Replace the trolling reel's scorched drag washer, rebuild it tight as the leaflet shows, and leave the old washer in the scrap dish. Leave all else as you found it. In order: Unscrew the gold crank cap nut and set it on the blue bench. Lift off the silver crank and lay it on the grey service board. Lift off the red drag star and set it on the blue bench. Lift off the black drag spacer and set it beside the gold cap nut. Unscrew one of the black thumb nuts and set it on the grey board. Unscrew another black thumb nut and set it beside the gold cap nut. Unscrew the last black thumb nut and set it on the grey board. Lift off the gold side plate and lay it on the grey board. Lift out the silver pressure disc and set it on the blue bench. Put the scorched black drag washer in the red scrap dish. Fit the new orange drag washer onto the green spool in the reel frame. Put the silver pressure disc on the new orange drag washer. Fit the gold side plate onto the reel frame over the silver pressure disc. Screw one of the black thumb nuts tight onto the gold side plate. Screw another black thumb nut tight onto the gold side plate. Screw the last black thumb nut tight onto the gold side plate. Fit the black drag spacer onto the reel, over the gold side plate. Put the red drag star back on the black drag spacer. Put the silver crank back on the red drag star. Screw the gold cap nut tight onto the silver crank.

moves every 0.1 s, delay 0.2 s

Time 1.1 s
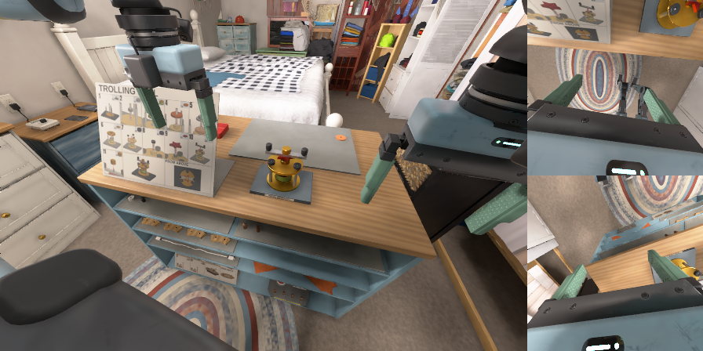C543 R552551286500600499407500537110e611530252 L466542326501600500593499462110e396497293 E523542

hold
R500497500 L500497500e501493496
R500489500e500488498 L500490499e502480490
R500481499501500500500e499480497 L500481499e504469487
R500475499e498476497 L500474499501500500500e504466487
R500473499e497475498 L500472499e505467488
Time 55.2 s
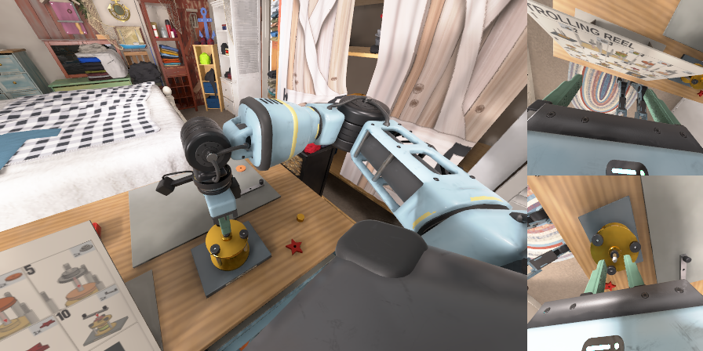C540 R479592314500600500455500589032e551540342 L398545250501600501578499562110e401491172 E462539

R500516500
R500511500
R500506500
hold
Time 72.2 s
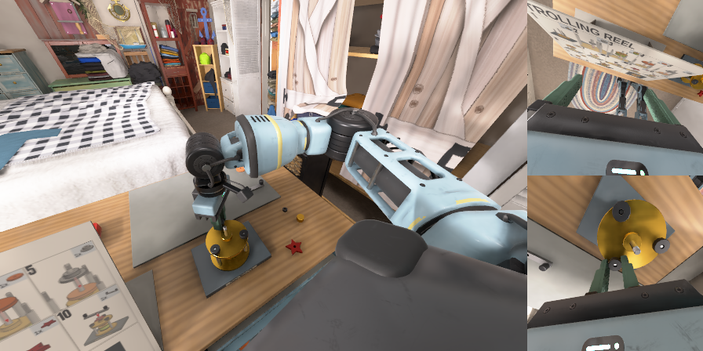C540 R473604324499600499488499401022e548546342 L398545250501600501578499562110e401491172 E462539

R500500500501502500514
R500500500501519500508
R500500500500542500500
R500500500499554500500
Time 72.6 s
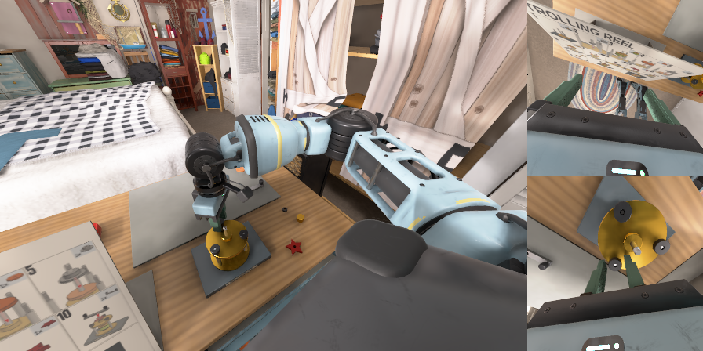C540 R473604324499600500484500401034e548546342 L398545250501600501578499562110e401491172 E462539

R500500500499556500500e501498500
R500500500500556500500
R500500500500557500500
R500500500499557500500
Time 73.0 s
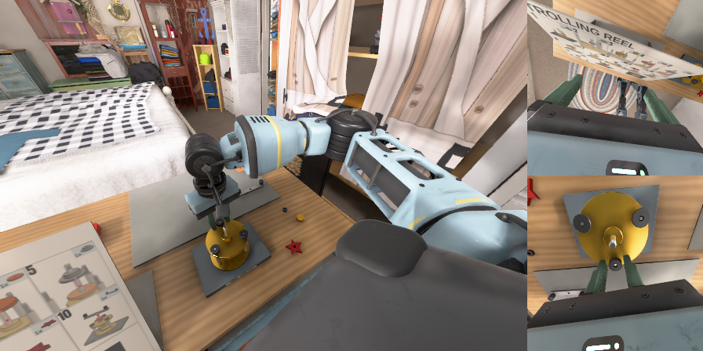C540 R473604324500600500418500442030e548546342 L398545250501600501578499562110e401491172 E462539

R500500501499556500500e501498500
R500500500500556500500
R500500500500556501500
R500500500499557501500
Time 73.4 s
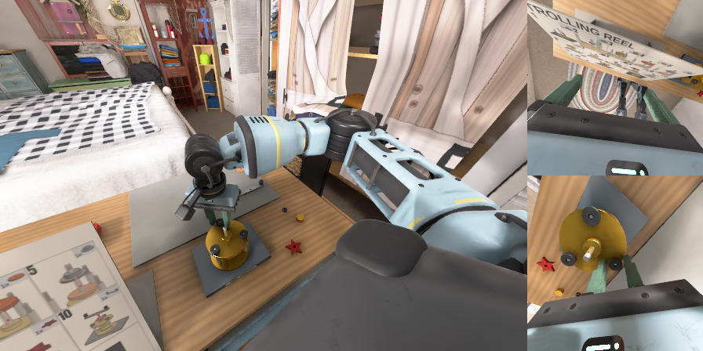C540 R473604324500600500401500513030e548546342 L398545250501600501578499562110e401491173 E462539

R500500500499557500500e500497500
R500500500500556500500
R500500500500556500500
R500500500499557501500
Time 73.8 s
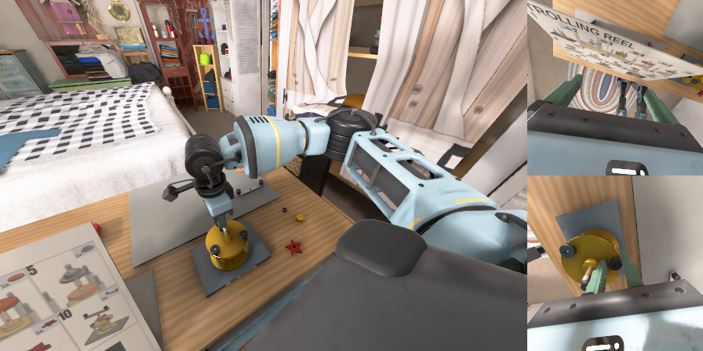C540 R473605324500600500445500584030e548546342 L397546250501600501578499562110e401491173 E462539

R500500500499557501500
R500500500500557500500e500497500
R500500500500556500500
R500499500500556500500
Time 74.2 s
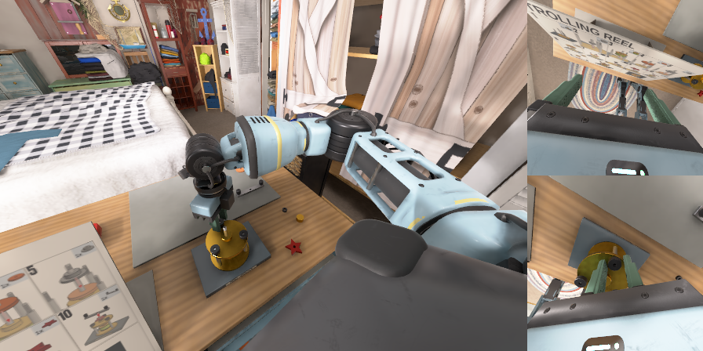C540 R473604324500600500537500593030e548546342 L398546250501600501578499562110e401491173 E462539

R500500500499556500500
R500500500499556501500e500497500
R500500500499556500500
R500500500500556500500
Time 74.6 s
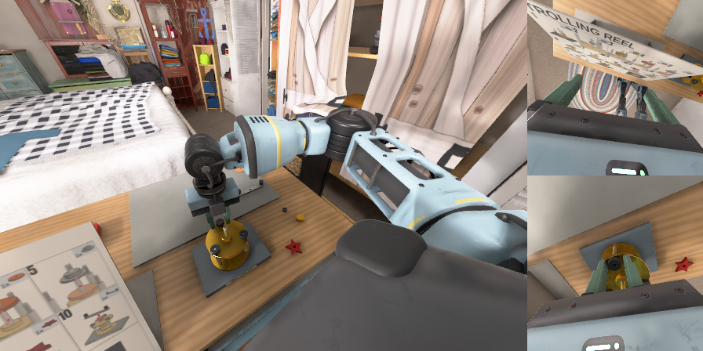C540 R473604324500600500594500533030e548546342 L398546250501600501578499562110e401491173 E462539

R500500500500540500500
R500500500500517500487
R500500500
hold
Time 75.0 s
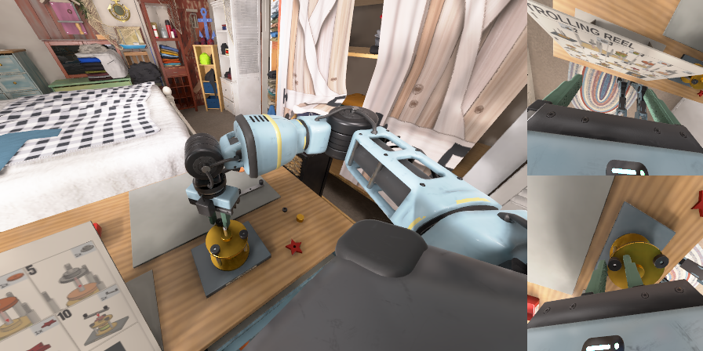C540 R473604324500600500594500467030e548545342 L398545250501600501578499562110e401491172 E462539

R500500500500500500491
R500500500500499500500
R500500500500483500500
R501500500500460500500
R501500499500447500500e501499500
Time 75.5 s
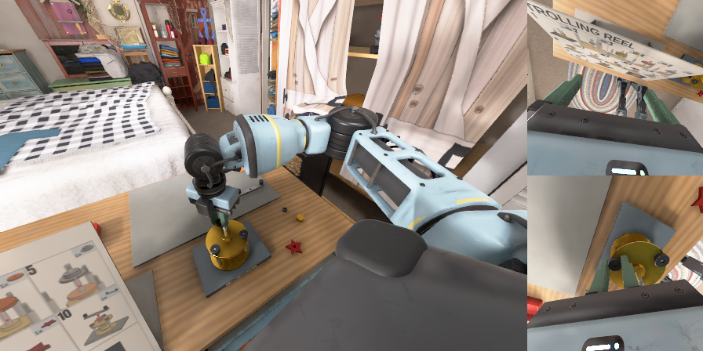C540 R473604324500600500594500467022e548545342 L398545250501600501578499562110e401491173 E462539

R501500499501444500500
R501500499501444500500
R501500500501443499500
R501500500501443499500e500499500
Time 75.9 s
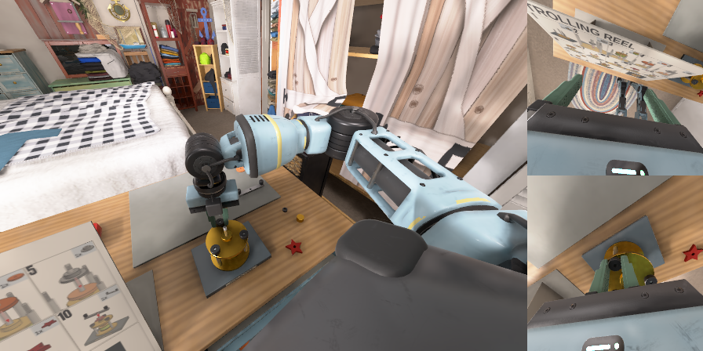C540 R473604324499600500593501536022e548545342 L398545250501600501578499562110e401491172 E462539

R501500500501443499500
R501500500501443499500
R501500500501444499500
R501500500501444499500e500498500
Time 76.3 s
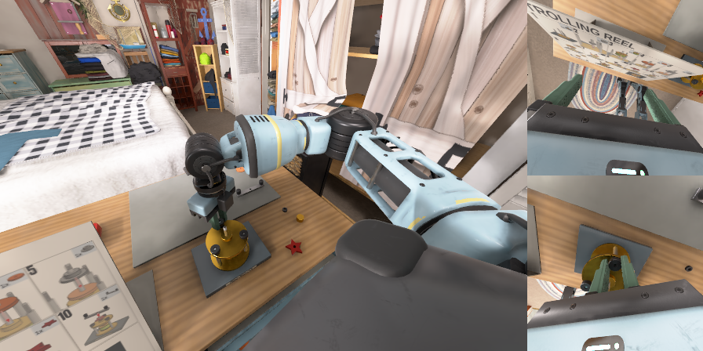C540 R473604324499600500534501594022e548546342 L398545250501600501578499562110e401491173 E462539

R501500500502443500500
R501500500502443500500
R501500500501443500500
R501500501501444500500e500498500
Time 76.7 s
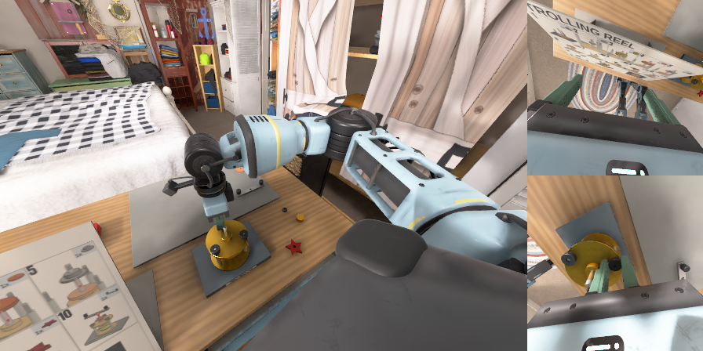C540 R473604324500600499461501592022e548546342 L398545250501600501578499562110e401491173 E462539

R501500501501444500500
R501500501501443500500
R501500501501443500500
R501500501502444500500e501498500
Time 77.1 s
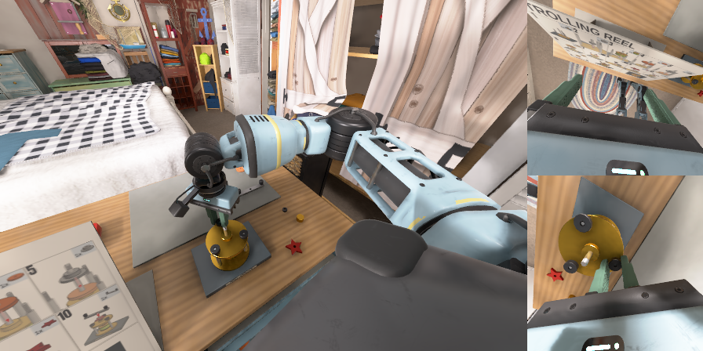C540 R473604324500600499402500521022e548546342 L398545250501600501578499562110e401491173 E462539

R501500501502444500500
R500500501501444500500
R500500501501444499500
R500500500501443499500
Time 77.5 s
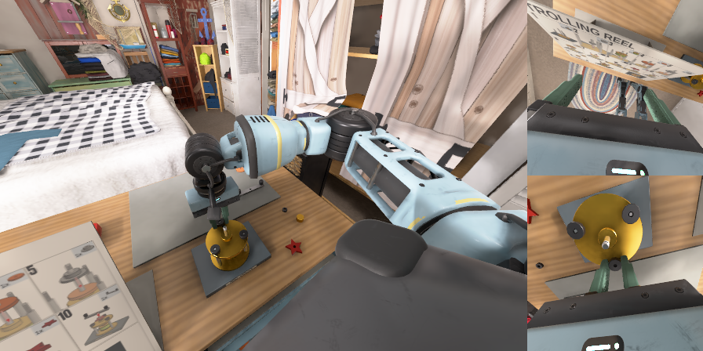C540 R473604324499600500420499440022e548546342 L398545250501600501578499562110e401491173 E462539

R500500500501458500500e500497500
R500500500501481500500
hold
hold
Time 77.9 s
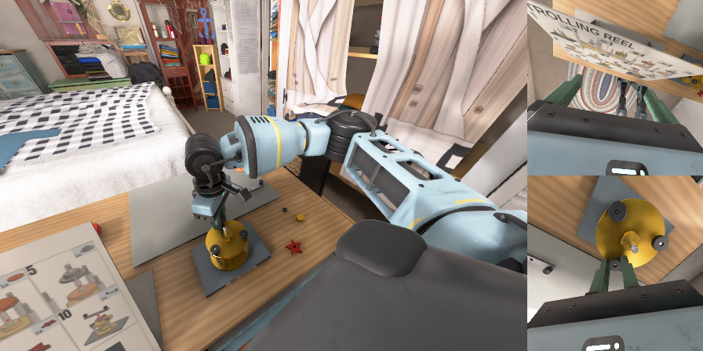C540 R473604324500600499484499401022e548546342 L398545250501600501578499562110e401491173 E462539

R500500500500524500515
R500500500500548500509
R500500500500556500500
R500500500500556500500
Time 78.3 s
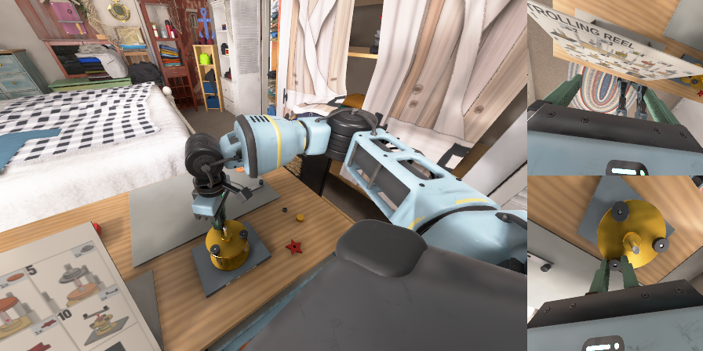C540 R473604324500600499484499401022e548546342 L398545250501600501578499562110e401491172 E462539

R500500500500556500500e500497500
R500500500500556500500
R500500500499556500500
R500500500499556501500
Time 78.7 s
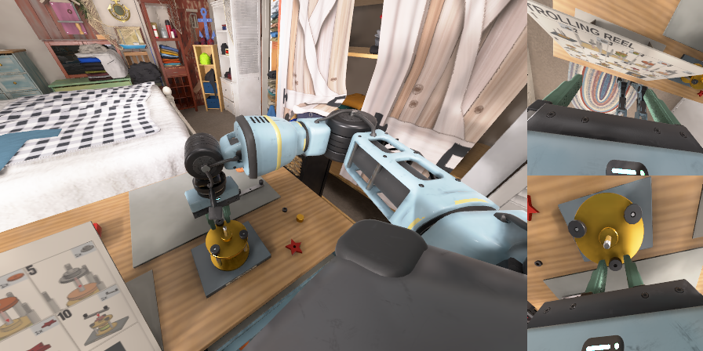C540 R473604324500600500411500455031e548546342 L398545250501600501578499562110e401491173 E462539

R501500501500557501500e501497500
R500500500500557500500
R500500500499556500500
R500500500499556501500
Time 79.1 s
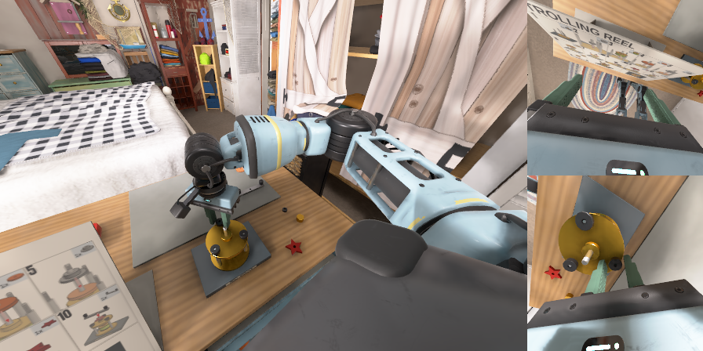C540 R473604324500600500408500538031e548546342 L398545250501600501578499562110e401491172 E462539

R500500500500557501500e501498500
R500500500500557500500
R500500500499556500500
R500500500499557501500
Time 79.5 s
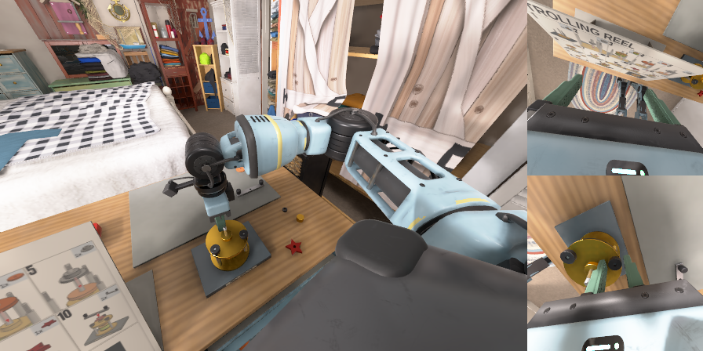C540 R473604324500600500458500591031e548546342 L398545250501600501578499562110e401491172 E462539

R500500500500557501500e501497500
R500500500500556500500
R500500500499556500500
R500500500499557500500
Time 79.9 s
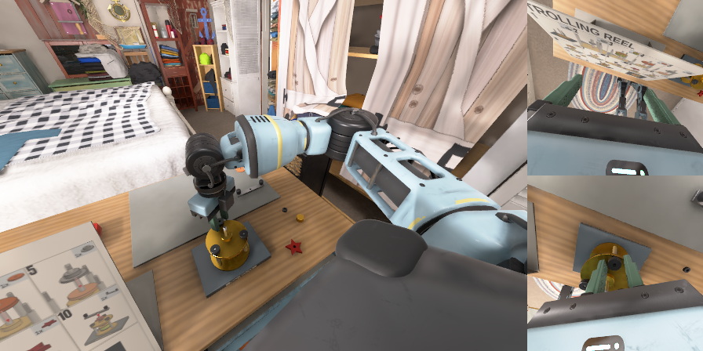C540 R473604324499600500551500586031e548545342 L398545250501600501578499562110e401491173 E462539

R500500500499557500500e500497500
R500500500500556500500
R500500500500554500500
R500500499500535501500
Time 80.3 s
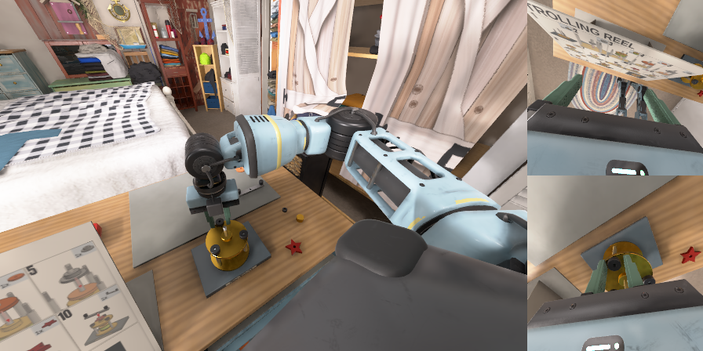C540 R473604324500600500598500518031e548545342 L398546250501600501578499562110e401491173 E462539

R500500500500513500486
hold
hold
hold
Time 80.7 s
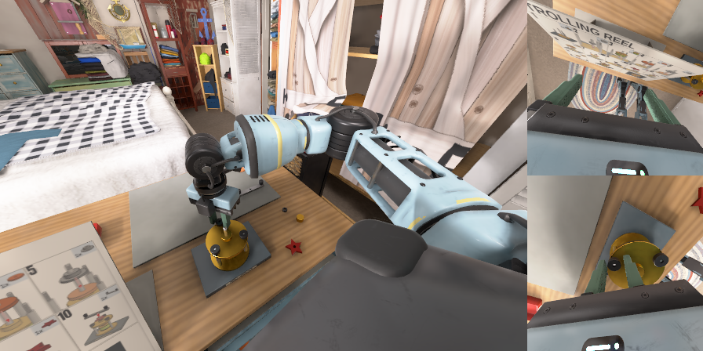C540 R473604324500600500594501467031e548545342 L398545250501600501578499562110e401491173 E462539

R501500500500497500500
R501500500500479500492
R501500500500457500500
R501500500500445500500e501498500
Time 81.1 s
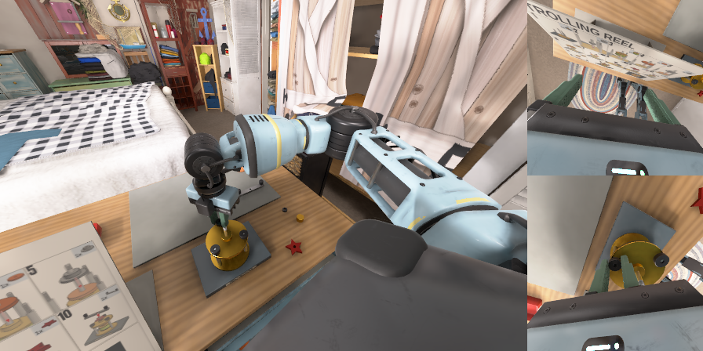C540 R473604324500600500594500467022e548545342 L398545250501600501578499562110e401491172 E462539

R501499500501443499500
R501499500501443499500
R501499500501442499500
R501499500501442499500
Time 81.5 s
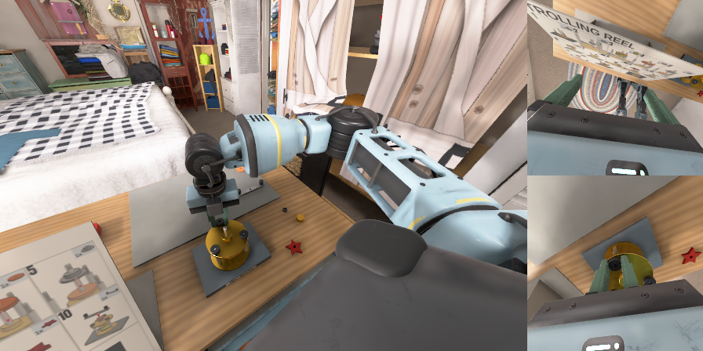C540 R473604324500600500592500539022e548545342 L398545250501600501578499562110e401491173 E462539

R501499500501443499500e500498500
R501499500501443500500
R501499500501443500500
R501499500501443499500
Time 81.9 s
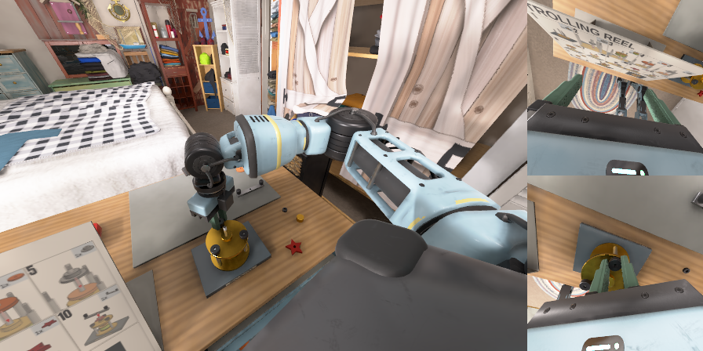C540 R473604324500600500531500595022e548545342 L398545250501600501578499562110e401491172 E462539

R501498500501443499500e500498500
R501498500502443500500
R501498500502443500500
R501498500501443500500
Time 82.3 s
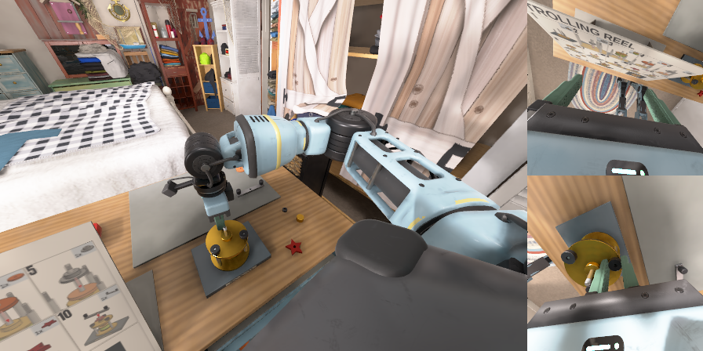C540 R473604323500600499448501585022e548546342 L398545250501600501578499562110e401491172 E462539

R501498501501443500500e500498500
R501498501501443500500
R501498501501443500500
R501498501501443500500
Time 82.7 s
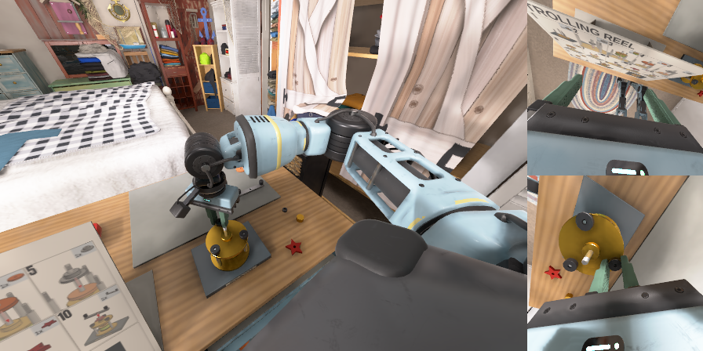C540 R473604323500600499401500517022e548546342 L398545250501600501578499562110e401491172 E462539

R501498501502444500500e501497500
R500499500501444500500
R500499500501444499500
R500500500501445499500
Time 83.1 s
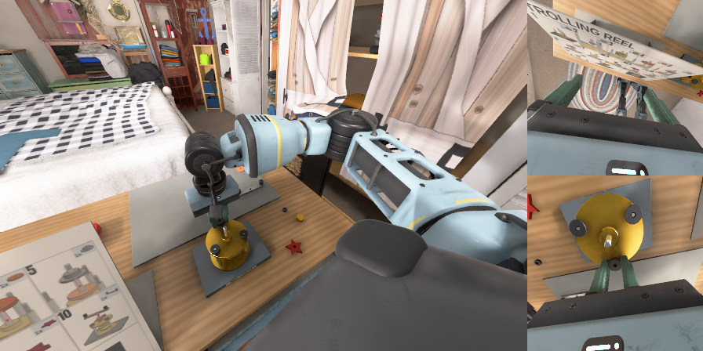C540 R473603324499600500423499436022e548546342 L398545250501600501578499562110e401491173 E462539

R500500500501462500500
R500500500500485500500
hold
hold
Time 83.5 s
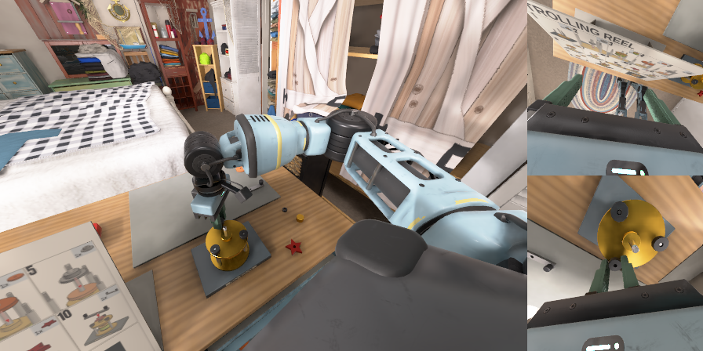C540 R473603324500600500486500401022e548547342 L398545250501600501578499562110e401491173 E462539

R500492500500503500500
R501484501500507500500
R504478506500519500500e506486500
R508477512499532500500e510484500
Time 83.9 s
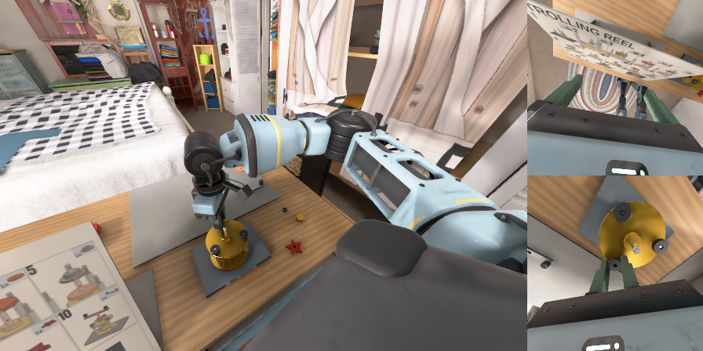C540 R473602324500600500487500401022e548546342 L398545250501600501578499562110e401491172 E462539

R514480523499542500500
R520487532500546500500
R525492539500547500500
R527496542500547500500
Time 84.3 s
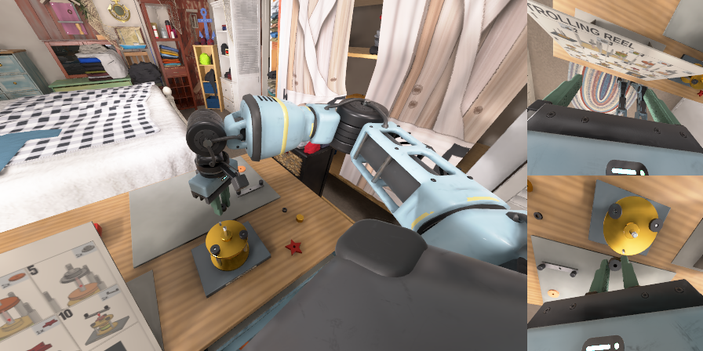C540 R476593330500600500446500416022e552541343 L397546250501600501578499562110e401491173 E462539

R527499543500547500500
R527501543500547500500e525498498
R525507540500547501500
R523513537500548501500
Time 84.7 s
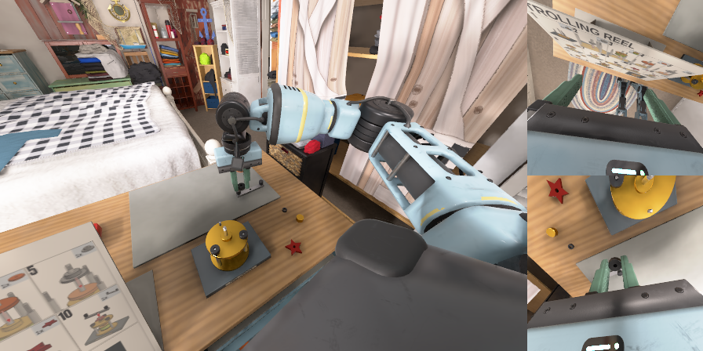C540 R487591347500600500404500473022e564541343 L397546250501600501578499562110e401491173 E462539

R519526529500548500500
R513535522500548500500
R509544516500547500500
R506546511500545500500e502515500
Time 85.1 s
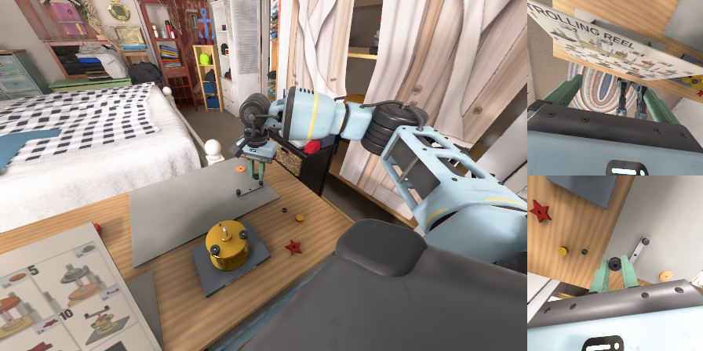C540 R496595362499600500406500535022e571544342 L397546250501600501578499562110e400491173 E462539

R505542507500537500500
R503533505500526501500
R501524503501514501500
R500518501501505500500
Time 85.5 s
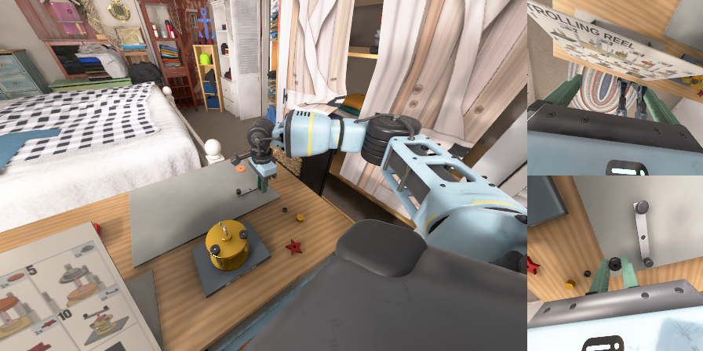C540 R501616368500600499455501589022e572550342 L398546250501600501578499562110e401491172 E462539

R500513500
R500511500
R500506500500500500500
hold
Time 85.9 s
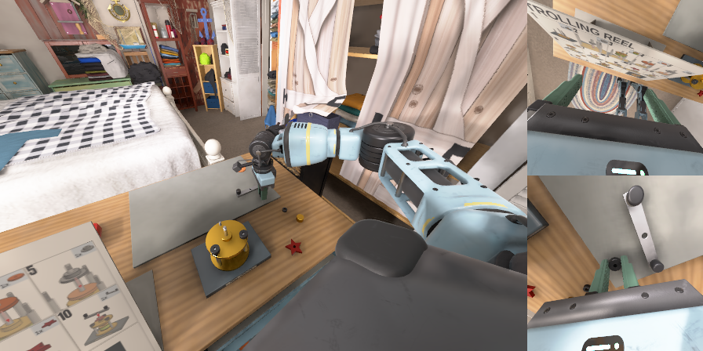C540 R501624369500600500467500594022e572554342 L398545250501600501578499562110e401491173 E462539

hold
R500500500
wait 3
R500500500500500500514
R500500500500500500513
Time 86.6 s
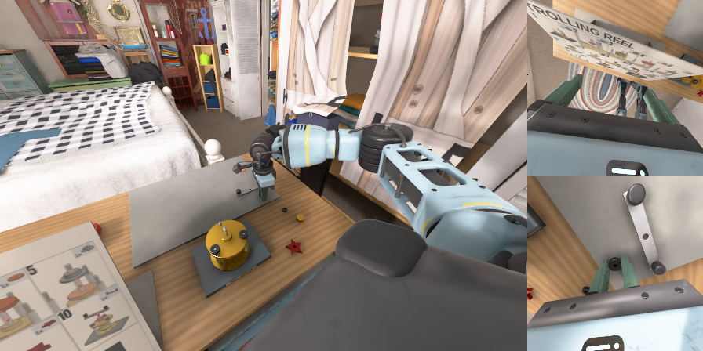C540 R501625369500600500467500594022e571554342 L398545250501600501578499562110e401491173 E462539

hold
hold
hold
R500495500500501500500
R500487499500502500500
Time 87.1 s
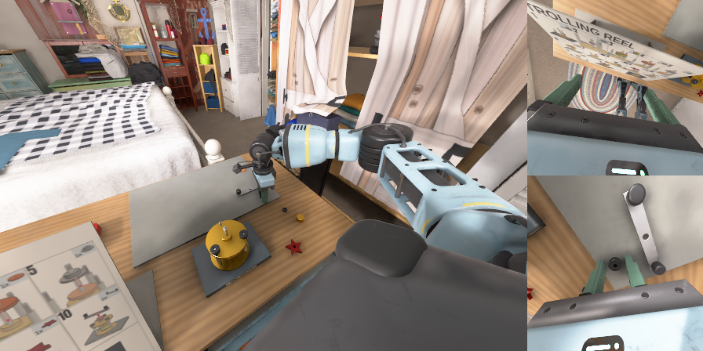C540 R501626369500600500467500594035e571554342 L398545250501600501578499562110e401491173 E462539

R499476496500512500500
R497466493499524500500
R495457490499532501500
R495452487500537500500
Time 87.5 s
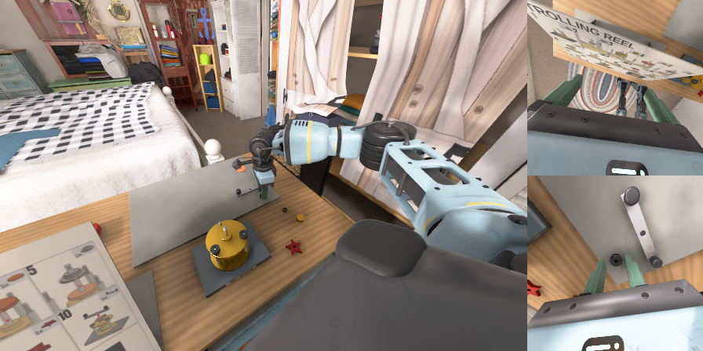C540 R501622369500600500471500596035e572552342 L398545250501600501578499562110e401491173 E462539

R493453482500541500500
R490458475499544500503e495481500
R486471468499544500500e493483500
R483484461499542500495e488490501
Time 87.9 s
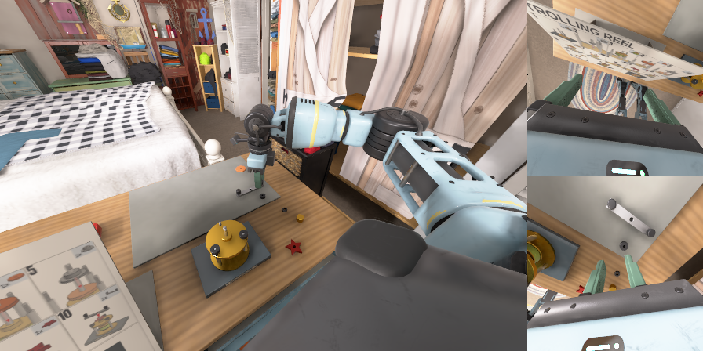C540 R498600363500600501529500596035e573545342 L398545250501600501578499562110e401491173 E462539

R481494456499541500500e487493501
R480498454499540500500
R479500452499540501500
R479503451499540500500
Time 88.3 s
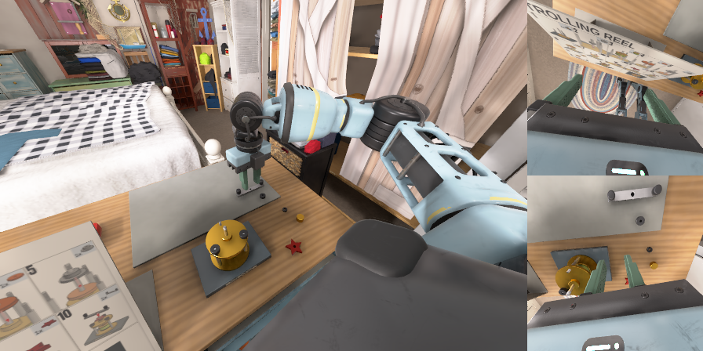C540 R492591346500600500580500559032e569540342 L398545250501600501578499562110e401491173 E462539

R479502452499540500500
R478501452499540500500e470492499
R480501455499537501500
R483501459499533500503
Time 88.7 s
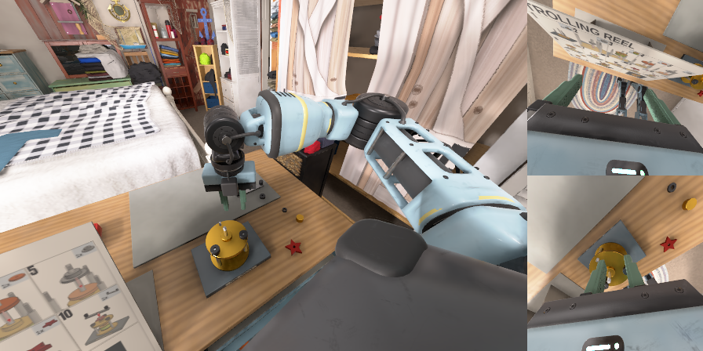C540 R483592325500600500600500504032e558539343 L397546250501600501578499562110e401491173 E462539

R487500469499526500500
R491502479500518500496
R495501488500510500500
hold
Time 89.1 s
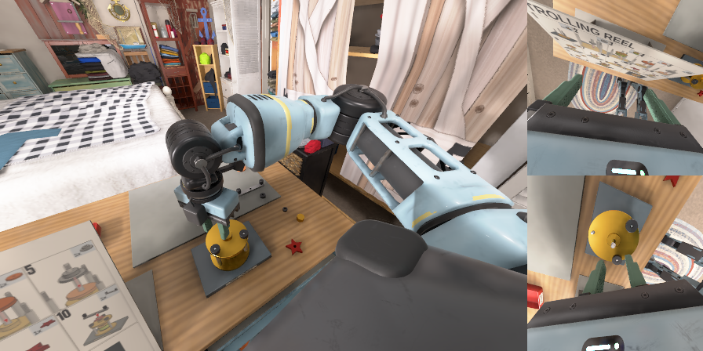C540 R476591309500600500592500460035e545534341 L398545250501600501578499562110e401491172 E462539

R500500500499501500506
hold
R500500500
hold
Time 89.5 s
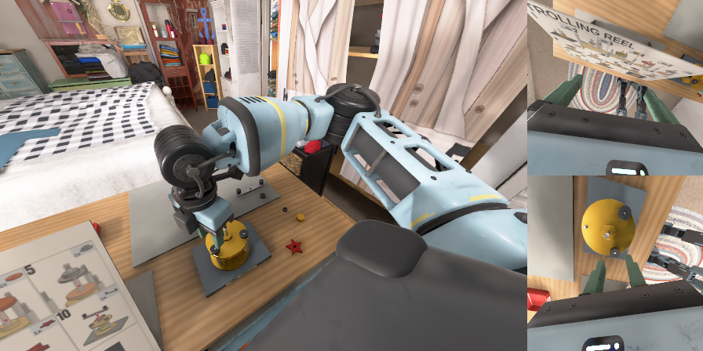C540 R474592305500600500585500448033e543534340 L398545250501600501578499562110e401491172 E462539

hold
R500501500
R500507500
R500515500
R500522501
